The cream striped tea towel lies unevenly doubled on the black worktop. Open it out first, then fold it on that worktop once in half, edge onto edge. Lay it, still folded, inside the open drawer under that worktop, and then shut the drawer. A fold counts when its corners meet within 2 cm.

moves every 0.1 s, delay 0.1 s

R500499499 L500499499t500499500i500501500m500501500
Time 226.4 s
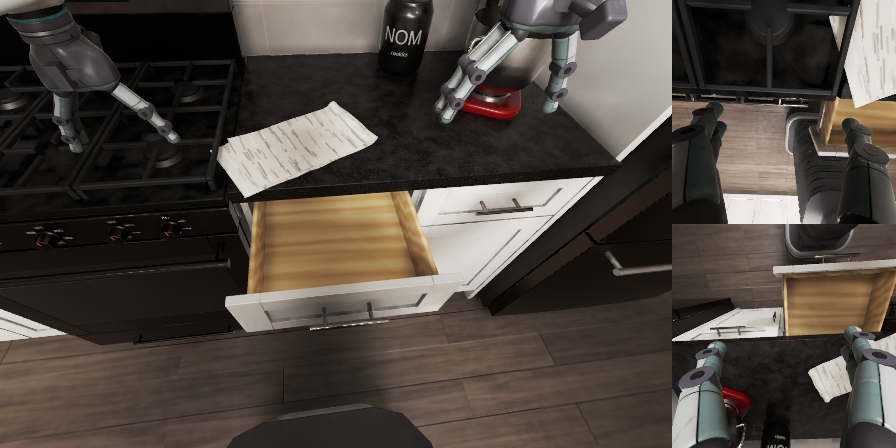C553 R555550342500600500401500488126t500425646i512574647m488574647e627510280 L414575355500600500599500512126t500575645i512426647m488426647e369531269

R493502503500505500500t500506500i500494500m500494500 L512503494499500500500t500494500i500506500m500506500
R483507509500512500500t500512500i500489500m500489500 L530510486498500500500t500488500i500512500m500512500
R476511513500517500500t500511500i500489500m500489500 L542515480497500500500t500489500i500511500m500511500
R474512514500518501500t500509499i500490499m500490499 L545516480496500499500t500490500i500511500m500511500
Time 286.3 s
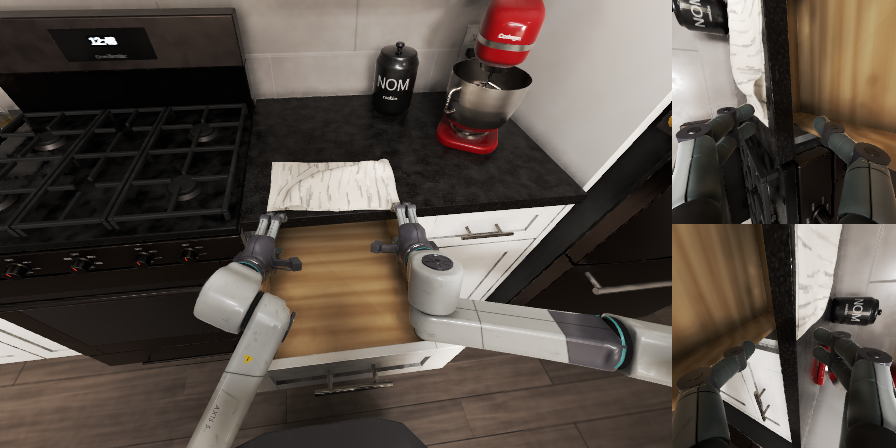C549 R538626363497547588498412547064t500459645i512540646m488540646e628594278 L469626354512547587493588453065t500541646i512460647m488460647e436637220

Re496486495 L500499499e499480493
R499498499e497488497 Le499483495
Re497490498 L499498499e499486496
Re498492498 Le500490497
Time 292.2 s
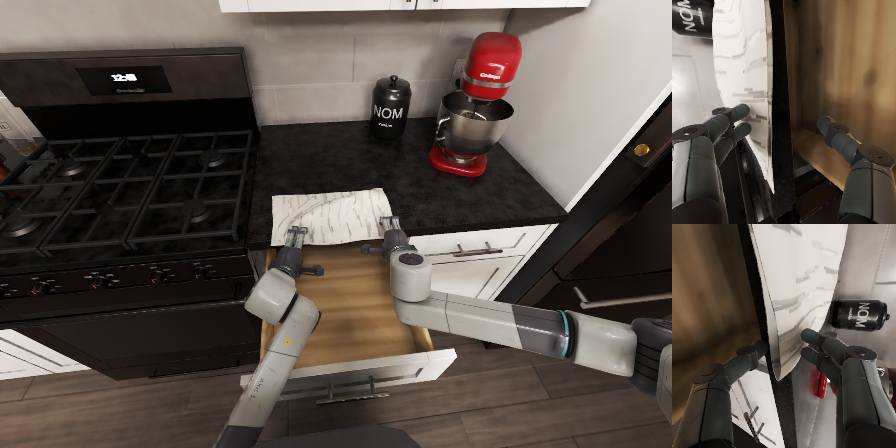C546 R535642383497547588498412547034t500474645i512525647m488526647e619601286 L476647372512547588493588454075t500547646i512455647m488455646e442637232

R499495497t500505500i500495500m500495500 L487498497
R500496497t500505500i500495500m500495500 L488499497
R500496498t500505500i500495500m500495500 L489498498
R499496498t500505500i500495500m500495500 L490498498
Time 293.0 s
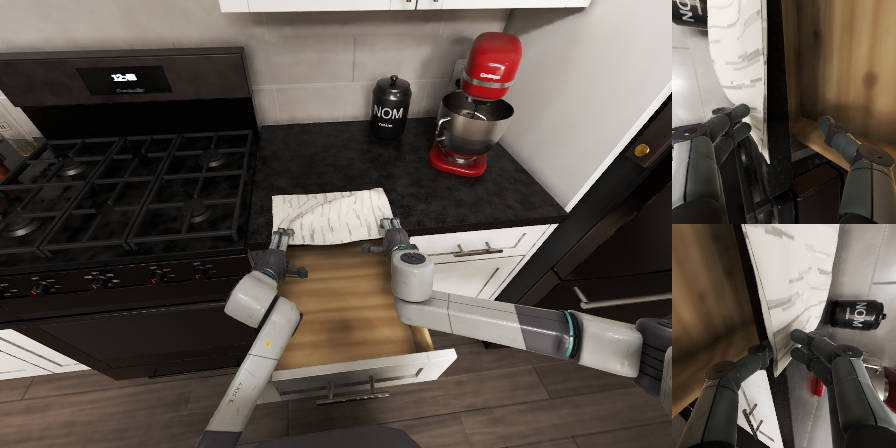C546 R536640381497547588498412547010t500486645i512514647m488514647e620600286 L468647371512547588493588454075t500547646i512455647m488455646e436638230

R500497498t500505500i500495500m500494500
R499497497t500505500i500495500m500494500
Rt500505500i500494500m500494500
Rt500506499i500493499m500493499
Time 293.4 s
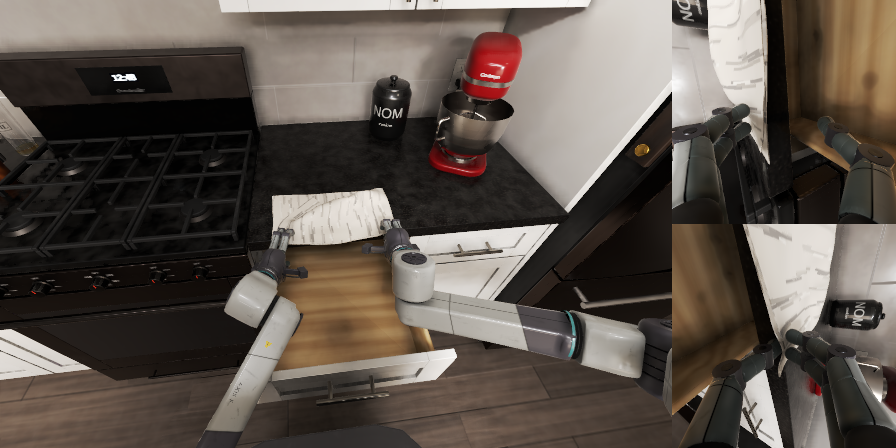C546 R536639381497547588498412547000t500491646i512510647m488508647e621600286 L468647371512547588493588454075t500547646i512455647m488455646e436638230

Rt500503499i500492499m500493499
Rt500504498i500496498m500495498
Rt500515493i500487494m500487494
Rt500527485i500479489m500478488
Rt500534478i500473485m500472484
Ri500473485m500473484
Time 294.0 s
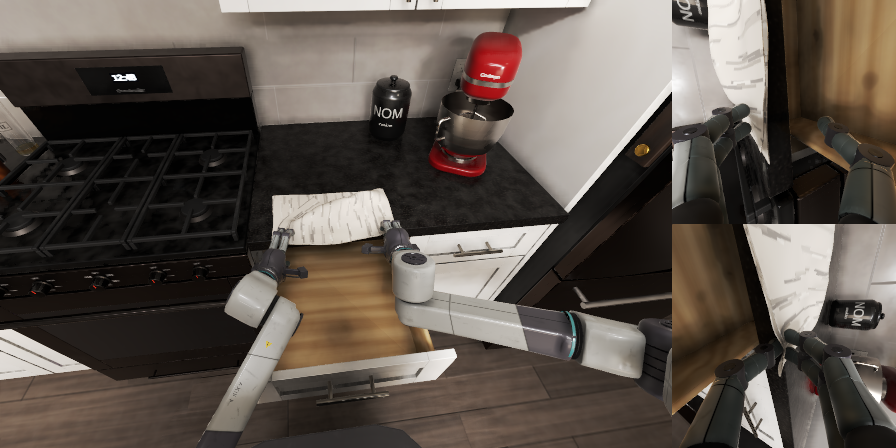C546 R536639381497547588498412547000t500493646i512507648m488505648e621600286 L469647371512547588493588454075t500547646i512455647m488455646e436638230

hold
Rt500531479
Lt500498500i500503500m500503500
L499497501t500496500i500505500m500505500
L499496503t500495500i500505500m500505500
L500495504t500496500i500505500m500505500
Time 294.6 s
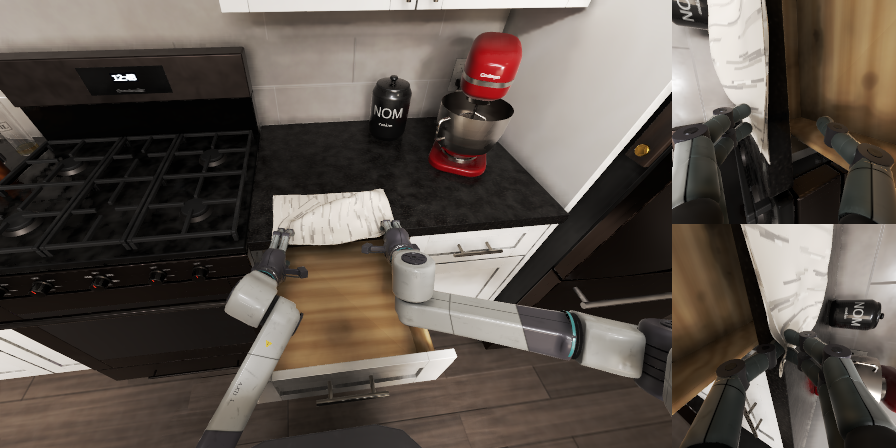C546 R536639381497547588499412547000t500494646i512507647m488505648e621600286 L468647372512547588493588454071t500545646i512457647m488457646e436638231

L500495504t500496500i500505500m500505500
L500496504t500495500i500505500m500505500
L500496504t500495500i500505500m500505500
L500496504t500495500i500505500m500505500
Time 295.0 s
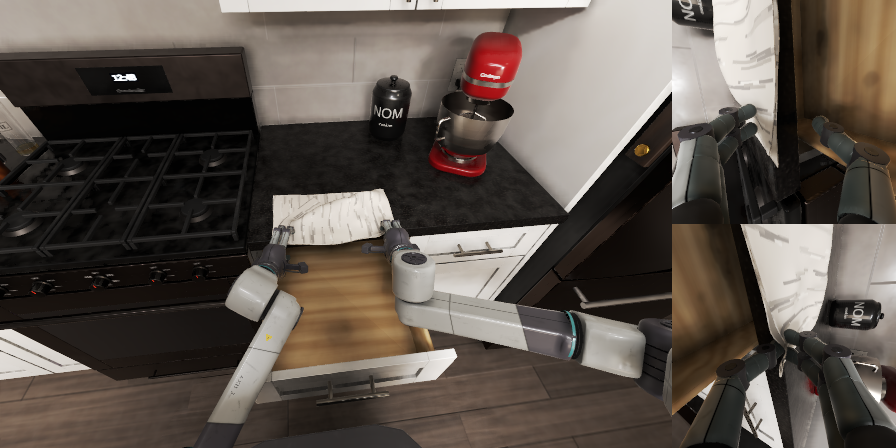C546 R536639381497547588499412547000t500494646i512507647m488505648e621600286 L469645374512547588493588454060t500540646i512463647m488463646e437638233

L500495504t500495500i500505500m500505500
L499495501t500495500i500505500m500505500
L499496499t500495500i500505500m500505500
L499496497t500495500i500505500m500505500
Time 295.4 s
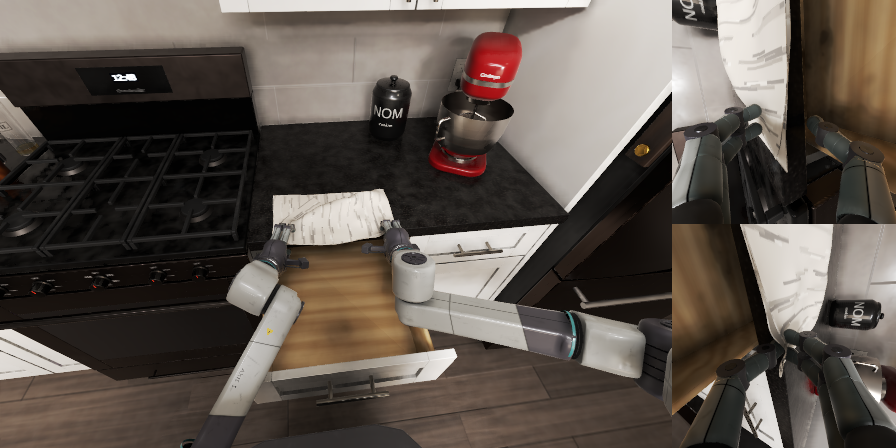C546 R536639381497547588499412547000t500494646i512507647m488505648e621600286 L469644375512547588493588454048t500534646i512468647m488468647e437637235

L500496497t500494500i500505500m500505500
L500496498t500494500i500505500m500505500
L500496498t500494500i500505500m500505500
L499496498t500494500i500505500m500505500
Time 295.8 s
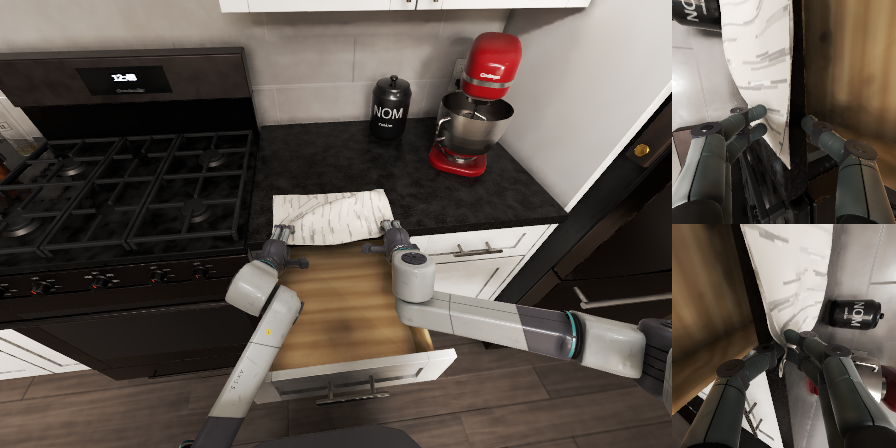C546 R536639381497547588499412547000t500494646i512507647m488505648e621600286 L469643375512547588493588454036t500527646i512474647m488474646e437637235

L499496497t500494500i500505500m500505500
L499496497t500494500i500505500m500505500
L500495497t500494500i500505500m500505500
L500496498t500494500i500505500m500505500
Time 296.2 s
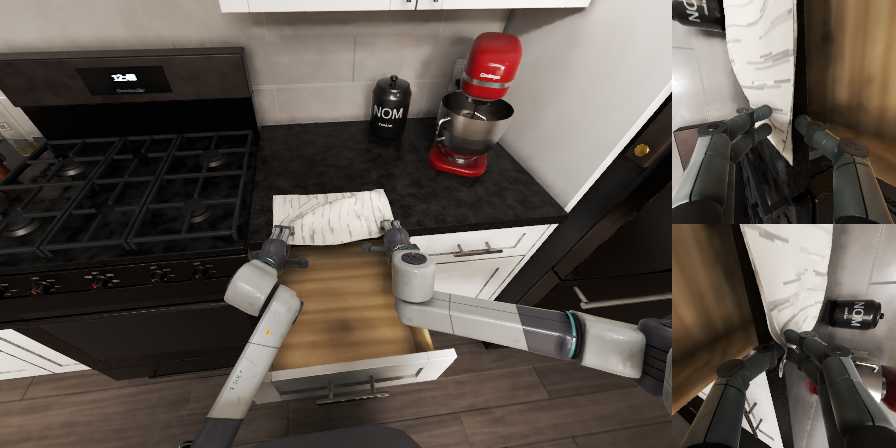C546 R536639381497547588499412547000t500494646i512507647m488505648e621600286 L469641374512547588493588454023t500520646i512480647m488480647e437637234

L500496498t500494500i500505500m500505500
L500496498t500494500i500505500m500505500
L500497497t500494500i500505500m500505500
L499497497t500494500i500505500m500505500
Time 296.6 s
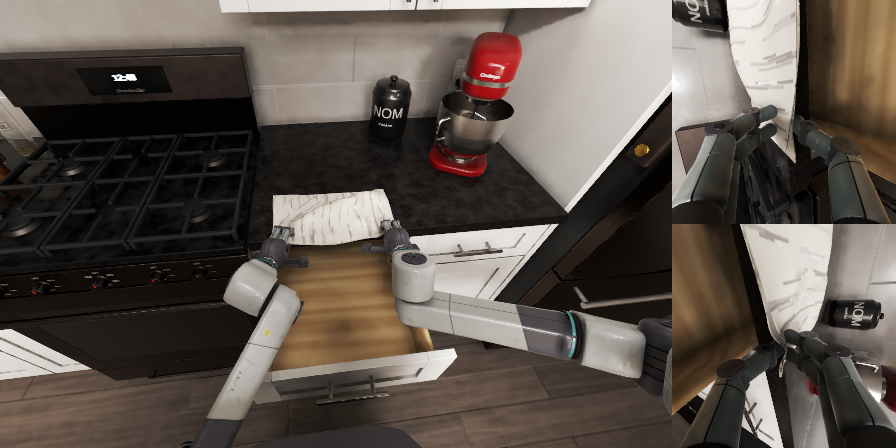C546 R536639381497547588499412547000t500494646i512507647m488505648e621600286 L469640374512547588493588454010t500513646i512486647m488486647e437637234

L499497498t500494500i500505500m500505500
L499497498t500494500i500505500m500505500
L500497498t500493500i500506500m500505500
Lt500494499i500506499m500507499
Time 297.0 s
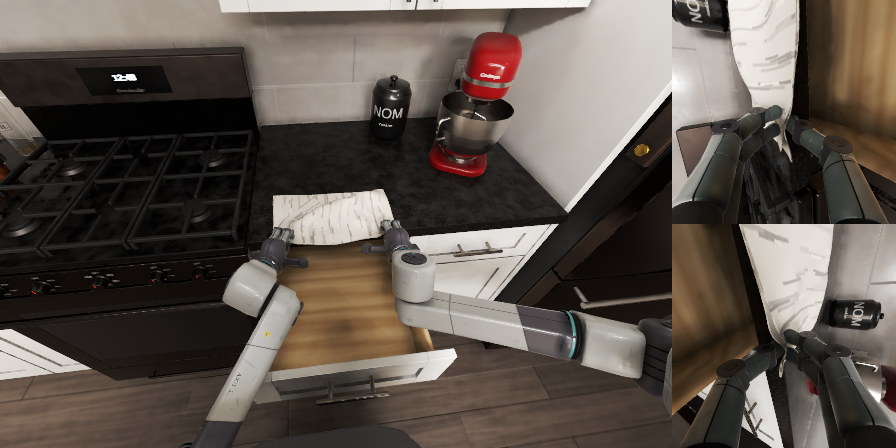C546 R536639381497547588499412547000t500494646i512507647m488505648e621600286 L469640373512547588493588454000t500507647i512490647m488490647e437638234

Lt500496498i500508499m500508499
L499499499i500508499m500504499
Lt500493497i500504498m500505498
Lt500481491i500512494m500513494
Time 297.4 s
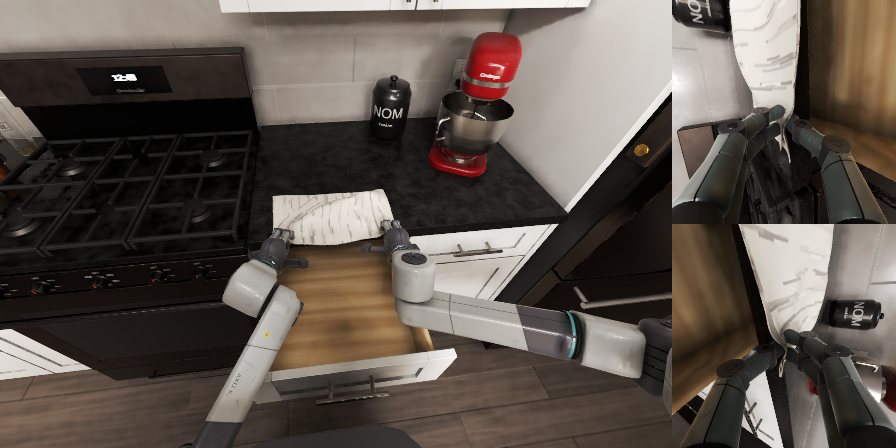C546 R536639381497547588499412547000t500494646i512507647m488505648e621600286 L469639373512546588493589454000t500508648i512493649m488491648e437638234

Lt500471483i500520489m500522489
Lt500465476i500527484m500528484
Li500526485
Lm500527485
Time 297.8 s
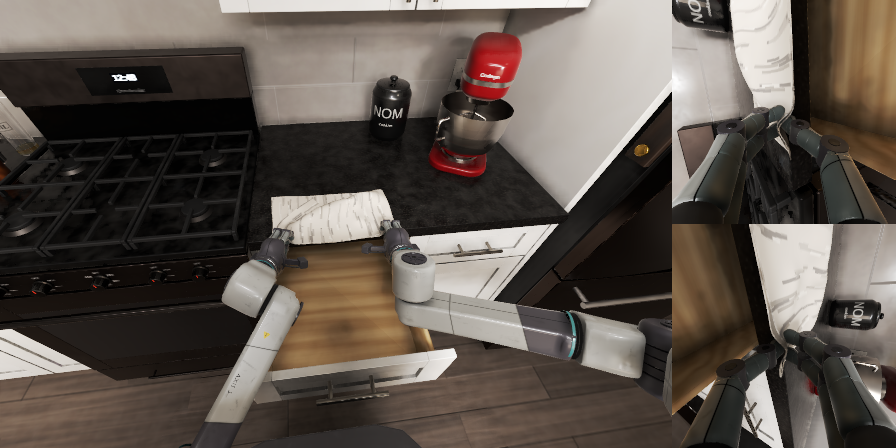C546 R536639381497547588499412547000t500494646i512507647m488505648e621600286 L469639373512546588493589454000t500504646i512494647m488492647e437638234

Lt500468478
hold
hold
R499481506 L499480507
R497461513e499489513 L499461515
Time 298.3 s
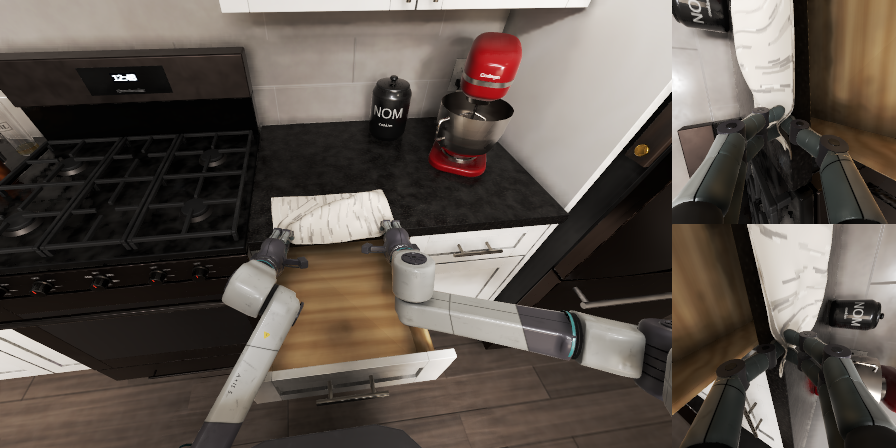C546 R535638381497547588498412547000t500494646i512506647m488505648e621600286 L469639373512547588493588454000t500504646i512494647m488492647e437638234

R496450518e498486517 L498451519
R496452518e496487517 L498452518t500473483i500521489m500522489
R496452518e494488517 L497451519t500478488i500517492m500518492
R496452521e491488518 L497452521t500483491i500513494m500514494
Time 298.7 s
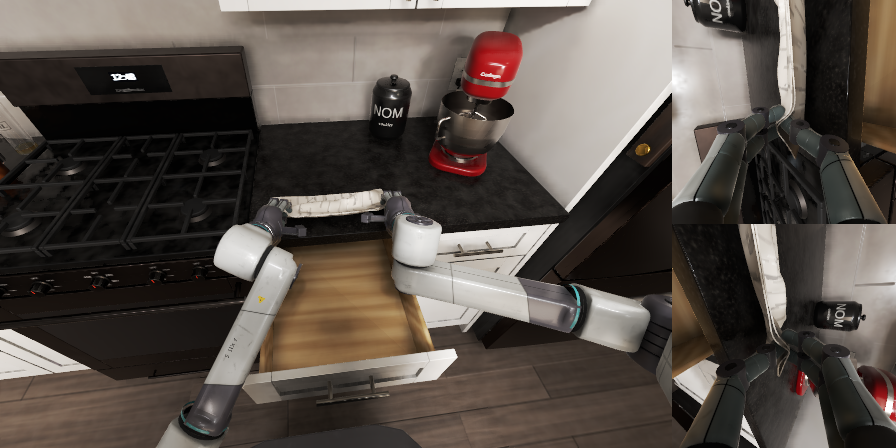C546 R534619388497547588498412547000t500494646i512505647m488505648e620595291 L469619381512547588493588454000t500504646i512494647m488493647e438636246

R495455525e488488520 L496456525
R494460529e486488522 L496461529
R495463533e484489522 L495463533
R495465534e482489522 L494464535
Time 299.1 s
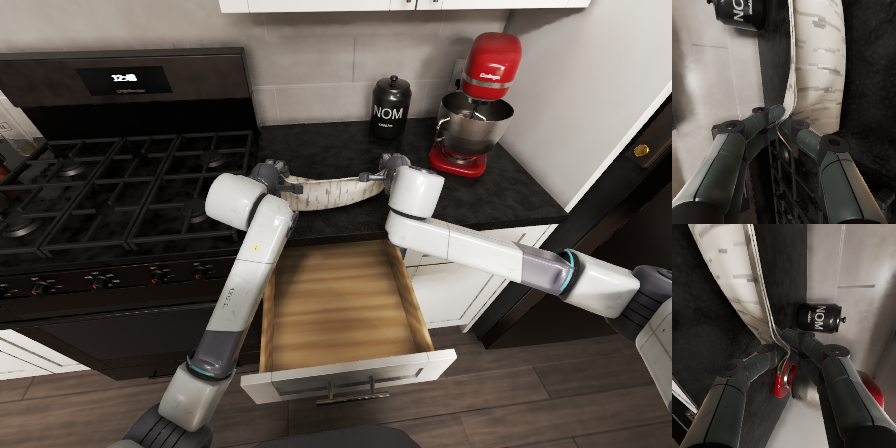C546 R532601401497547588498412547000t500494646i512505647m488505647e616590300 L468601393512547588493588454000t500504646i512494647m488492648e439629264

R495464536e480487523 L494464536
R494467536e478487522 L495467536t500479488i500516492m500516492
R494475537e477488520 L494476537t500477486i500518491m500519491
R494484537e477491518 L494485537t500474484i500520489m500521489
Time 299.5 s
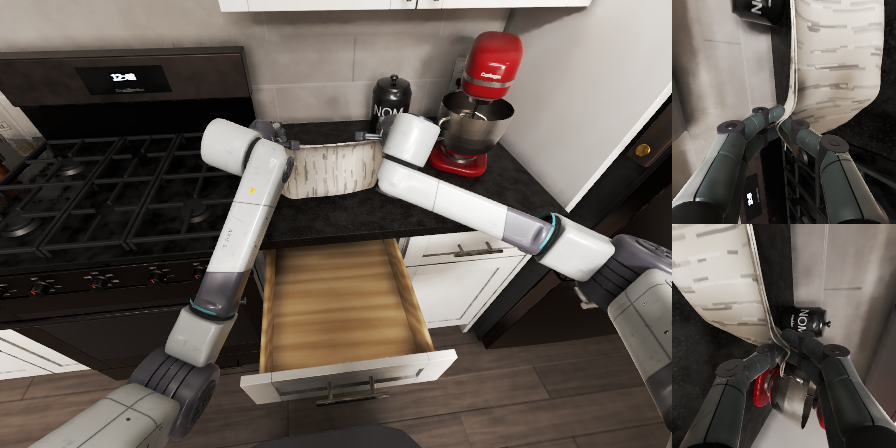C546 R530588417497547588498412547000t500494646i512505647m488505647e607585309 L466587409512547588493588454000t500504646i512494647m488492647e440618281

R495492532e479494514 L495493532t500471482i500522488m500523488
R496497523e484497510 L496497523t500469479i500524486m500525486
R498497512e490498505 L497497511t500468477i500525485m500526485
Re496500502 L498499501t500470480i500524487m500524487
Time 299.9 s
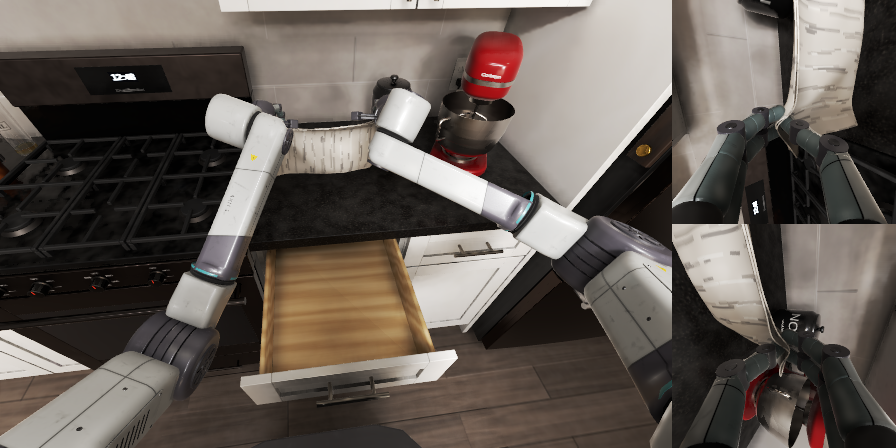C547 R529585429497547588498412547000t500494646i512505647m488505647e599581314 L464585422512547587494588453000t500504646i512494647m488493647e441608291

Lt500475485i500519490m500520490
Lt500481490i500514493m500515493
Lt500483491i500513494m500514494
hold
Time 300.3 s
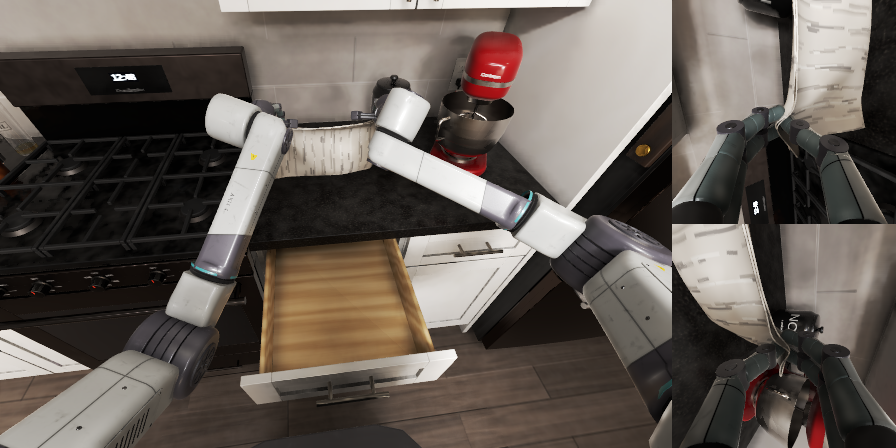C546 R529585430497547588498412547000t500494646i512505647m488505647e599581315 L464585422512547588493588454000t500504646i512493647m488492647e440608291

hold
R500499499
hold
hold
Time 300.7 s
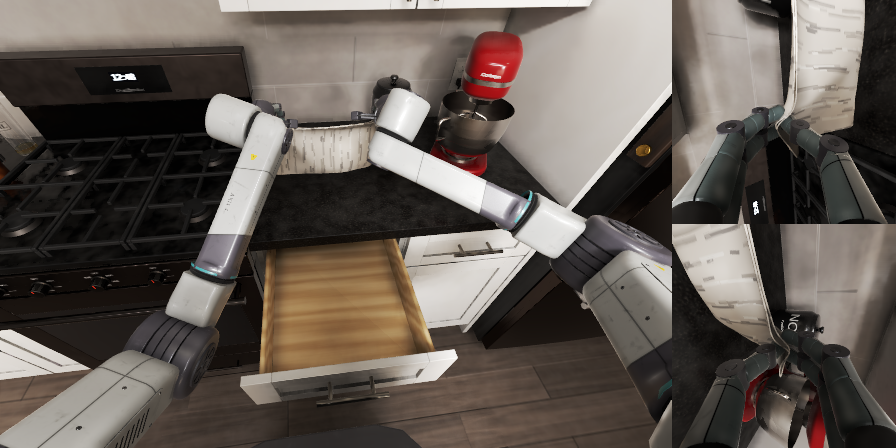C547 R529585430497547588498412547000t500494646i512505647m488505647e599581315 L464585422512547588493588454000t500504646i512493647m488492648e440608291

R499498498
hold
hold
hold
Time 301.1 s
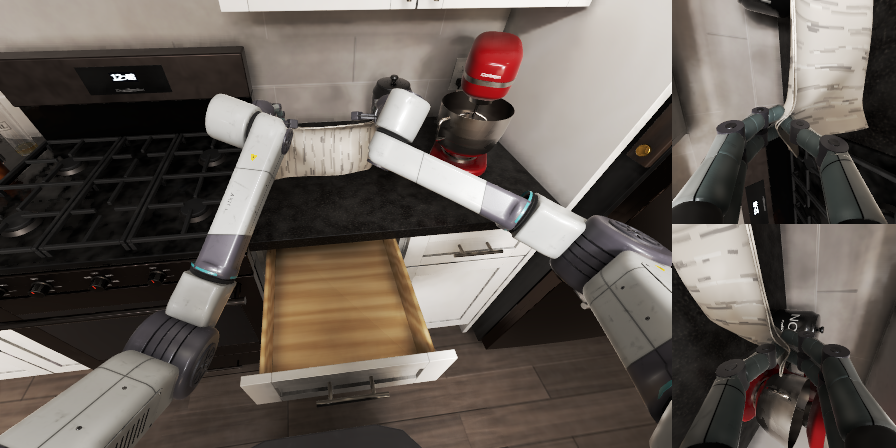C547 R529585430497547588498412547000t500494646i512505647m488505647e599581315 L464585422512547588493588454000t500504646i512493647m488492648e440608291

hold
hold
hold
hold
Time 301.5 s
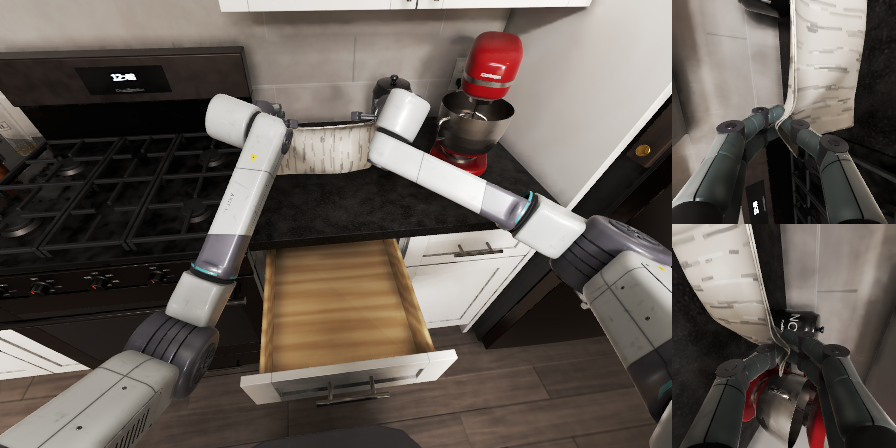C547 R529585430497547588498412547000t500494646i512505647m488505647e599581315 L464585422512547588493588454000t500504646i512493647m488492648e440608291

hold
hold
hold
R499505497 L499505497
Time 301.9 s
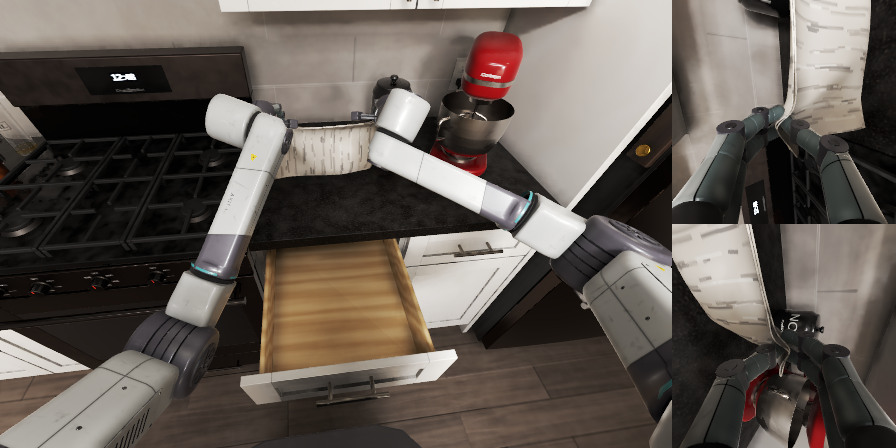C547 R529585430497547588498412547000t500494646i512505647m488505647e599581315 L464585422512547588493588454000t500504646i512493647m488492648e440608291

R499511495 L500511495
R500514495 L500515495
R500513495 L500513495
R499514495 L500514495
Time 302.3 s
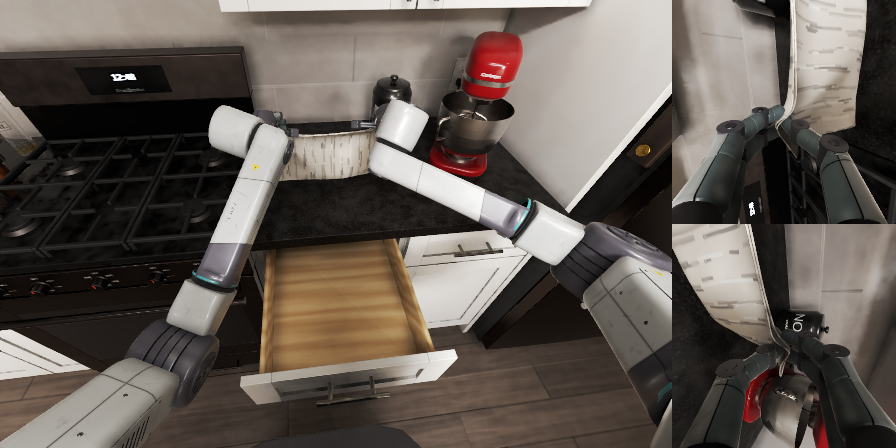C547 R529590429497547588498412547000t500494646i512505647m488505647e600583314 L464591421512547588493588454000t500504646i512493647m488492648e440611289

R499514494 L500514494
R500514494 L499514494
R500514493 L499514493
R500514490e504505496 L500514490
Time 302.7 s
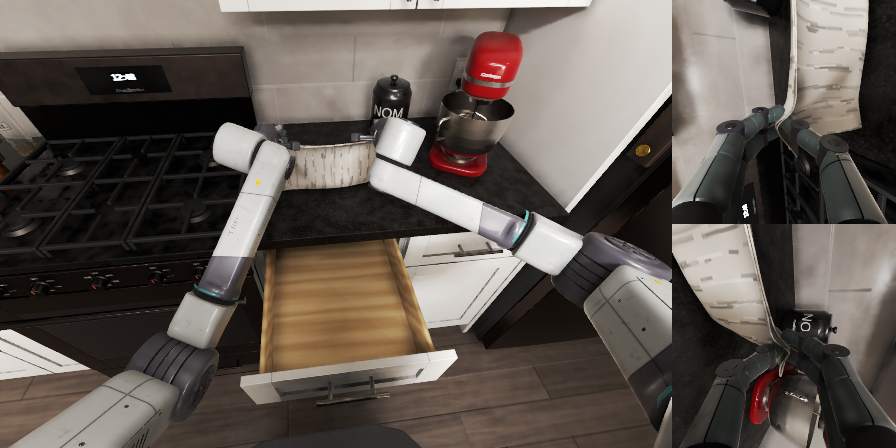C547 R529597427497547588498412547000t500494646i512505647m488505647e601586312 L464597419512547588493589454000t500504646i512493647m488492648e440614285

R501516486e506506494 L501516486
R502517481e508508490 L502518481
R502520476e510510488 L502520476
R503521473e511510487 L502521473
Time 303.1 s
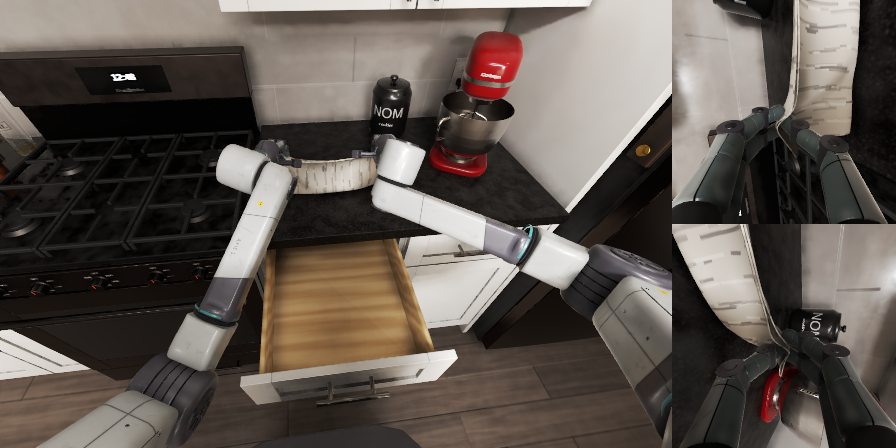C546 R530605420497547588498412547000t500494646i512505647m488505647e604590308 L465605413512547588493588454000t500504646i512493647m488492648e440620279

R502522473e511510487 L502522473
R502520474e510509487 L502520474
R502522473e510509486 L502522473
R503520473e510508486 L502520473
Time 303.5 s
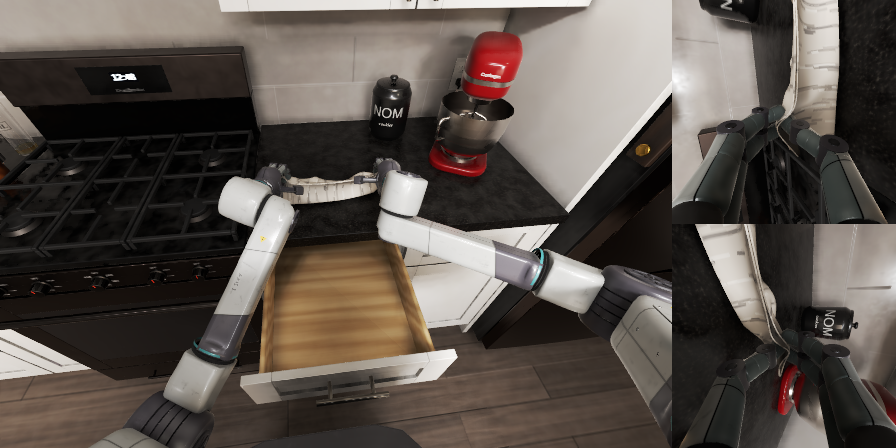C546 R531615409497547588498412547000t500494646i512505647m488505647e609593302 L466615401512547588493588454000t500504646i512493647m488492648e439627268

R502520472e509508486 L503521472
R502520473e509508486 L503521473
R502521473e508507486 L502520473
R503521473e508506486 L502520473
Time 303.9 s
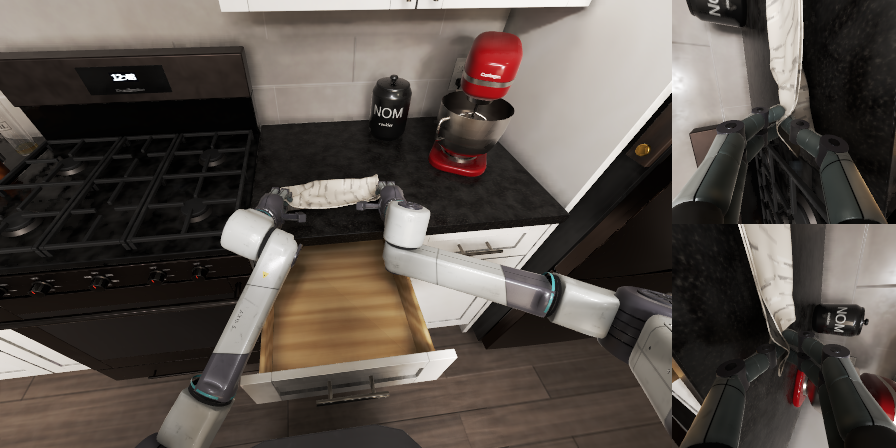C546 R533624398497547588498412547000t500494646i512505647m488505647e614597296 L468624390512547588493589454000t500504646i512493647m488492648e439633255

R502519474e507505487 L502519474
R502517477e506505489 L502517477
R501513481e504504491 L502514482
R501512485e503504492 L501512485
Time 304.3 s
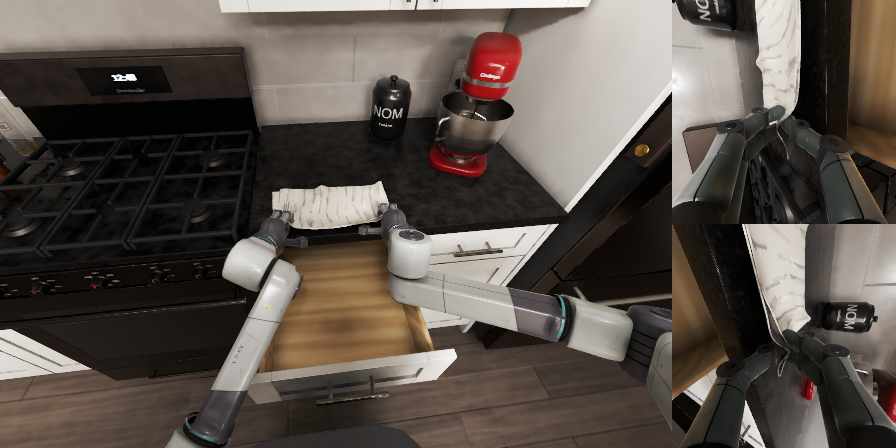C546 R534633388497547588498412547000t500494646i512505647m488505647e618599290 L469633380512547588493589454000t500504646i512493647m488492648e439636243

R501511486e503503493 L501511485
R501510486e503503494 L501511485
R501509486e503502494 L500510486
R500506491 L500505492
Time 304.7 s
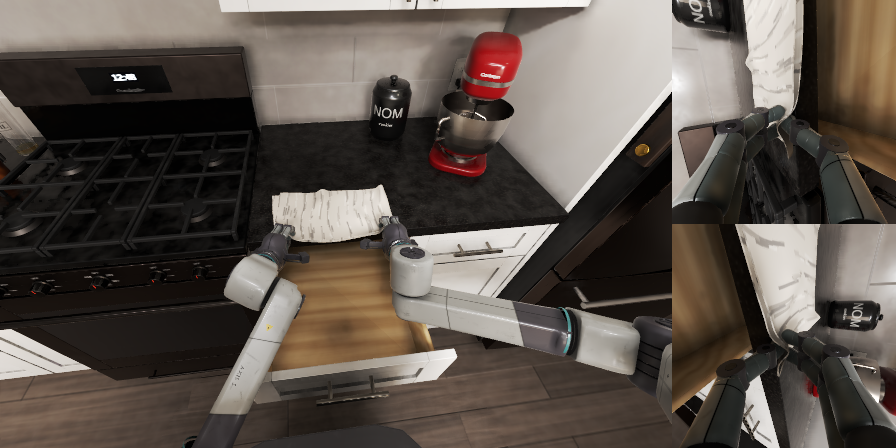C546 R535638382497547588498412547000t500494646i512505647m488505647e620600287 L470638374512547588493589454000t500504646i512493647m488492648e439637236

L500502497t500481490i500515493m500515493
Lt500478488i500517492m500518492
R499500500 Lt500476485i500519490m500520490
Lt500473483i500522489m500523489
Lt500471480i500524487m500525487
Lt500468477i500526485m500527485
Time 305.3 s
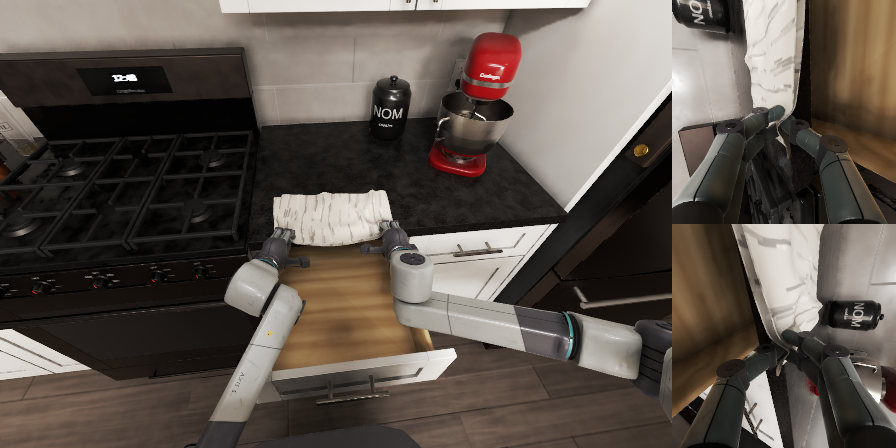C546 R535639381497547588498412547000t500494646i512505647m488505647e620601286 L470639373512546588493589454000t500503646i512494647m488492647e439637234

hold
Rt500526483i500479488m500478487 Lt500469478
Rt500507493i500497495m500496495
Rt500483499i500518499m500518499
R500500500t500474500i500524500m500525499
Rt500472501i500526501m500527500
Rt500485501i500514501m500515501
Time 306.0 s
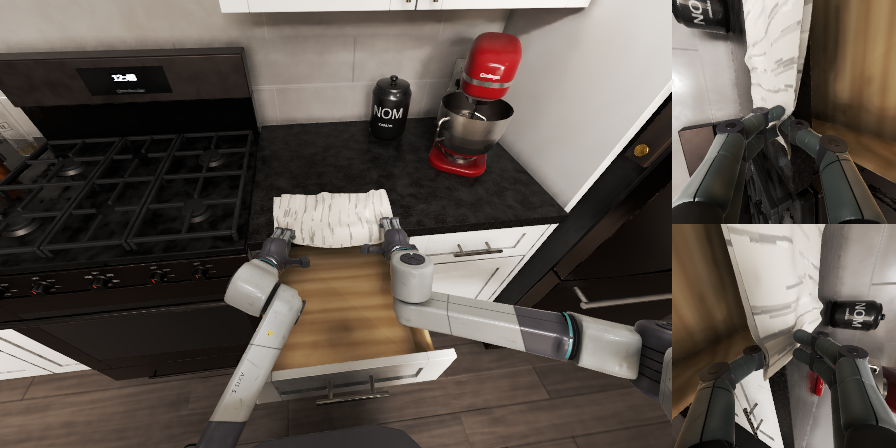C546 R535640381497547588498412547029t500476645i512522646m488522646e620601286 L470639373512546588493589454000t500503646i512494647m488492647e439637233

Rt500496500i500505500m500505500
hold
R499499499m500499500
R499500499
R499502498
R499502498
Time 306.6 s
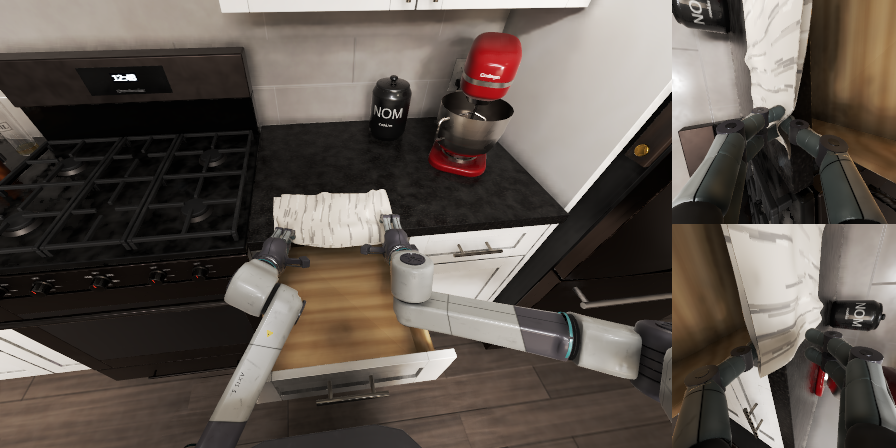C546 R535640381497547588498412547046t500468645i512531646m488531646e620601286 L470639373512546588493589454000t500503646i512494647m488492647e439637233

R499502498
R499501499
R499501499
R499501499
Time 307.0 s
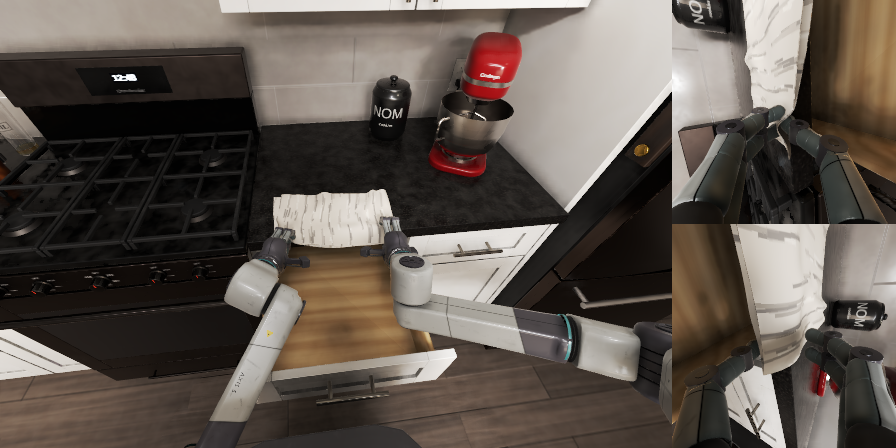C546 R535641380497547588498412547046t500468645i512531646m488531646e620601285 L470639373512546588493589454000t500503646i512494647m488492647e439637233

R499502498
R499502498
R500502499
R500502499
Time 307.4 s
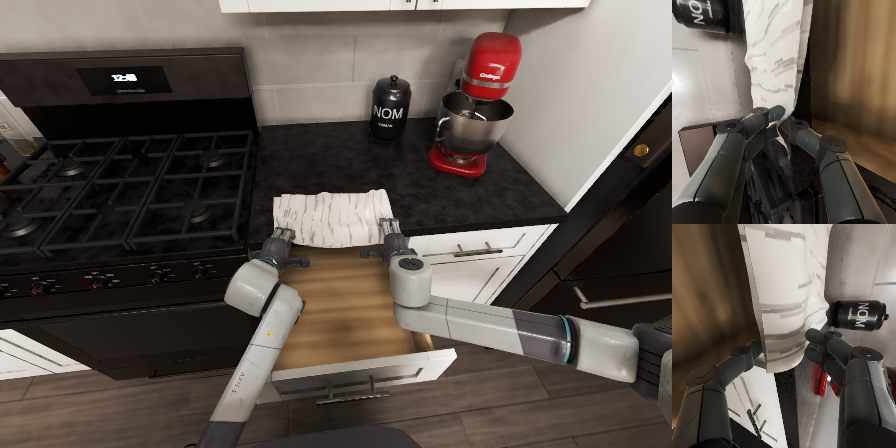C546 R535643380497547588498412547046t500468645i512531646m488531646e620602285 L470639373512546588493589454000t500503646i512494647m488492647e439637233

R500501493
R501499482
R502494476499500500500
R503487478497500500500
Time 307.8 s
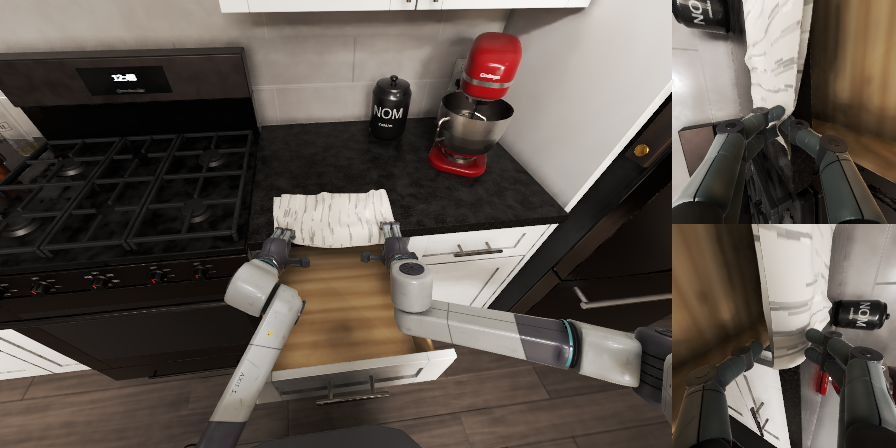C546 R535644377497547588498412547046t500468645i512531646m488531646e621602283 L470639373512546588493589454000t500503646i512494647m488492647e439637233

R503475487493499500500e511485502
R503460497488498499500e510477511
R502456511485498499500e504477519
R501466527485498499500e495482524
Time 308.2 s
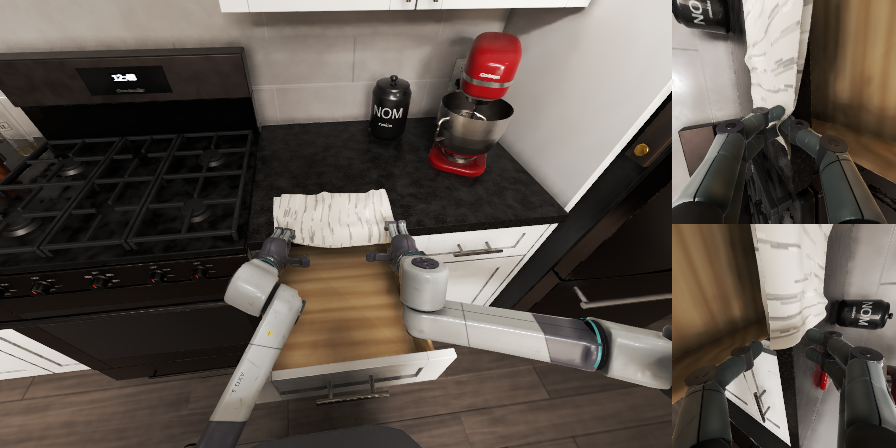C546 R537634371496556583497417556046t500468645i512531646m488531646e625596283 L470639373512546588493589454000t500503646i512494647m488492647e439637234

R500479541486498499500e486488529
R500489551487498499500e480491531
R500496553489498499500e475493531
R500496555489498499500
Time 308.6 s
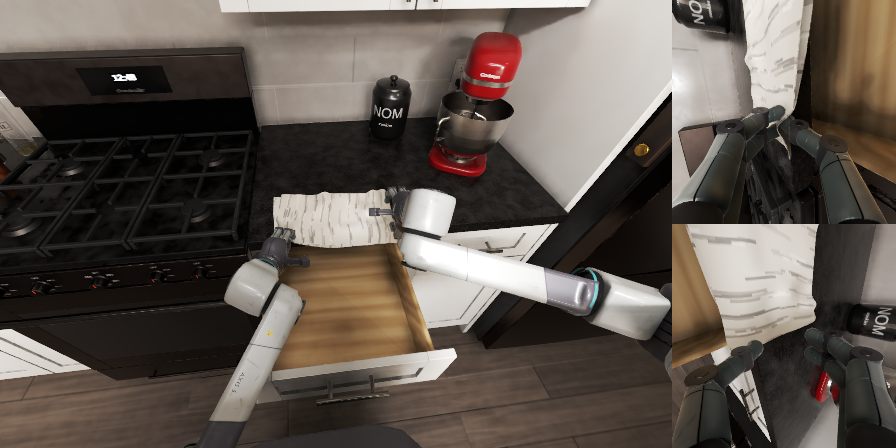C546 R538625387494572569494430572046t500468645i512531646m488531646e621590295 L470639373512546588493589454000t500503646i512494647m488492647e439637234

R500497553489498499500
R500496552490499499500
R500497548491499499500
R499500537493499499500
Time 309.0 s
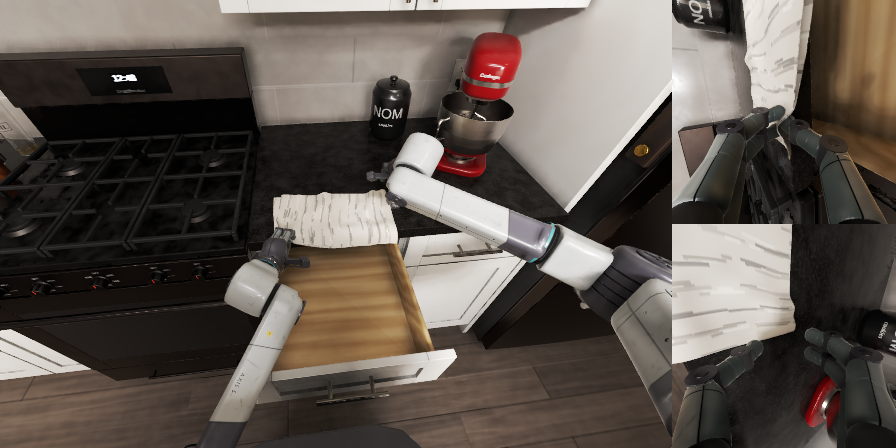C546 R538624411494582556491443582046t500468645i512531646m488531646e607587309 L470639373512546588493589454000t500503646i512494647m488492647e439637233

R500504526496499499500
R500509516
R499513509500500500500e490500505
R497514505
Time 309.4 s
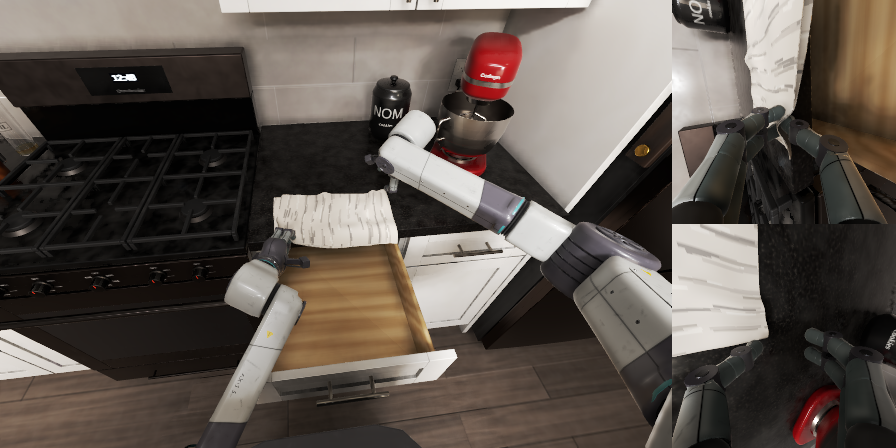C546 R538627424494587550489450586046t500468645i512531646m488531646e596584315 L470639373512546588493589454000t500503646i512494647m488492647e439637233

R493511503
R488509500
R485504499
R484501498
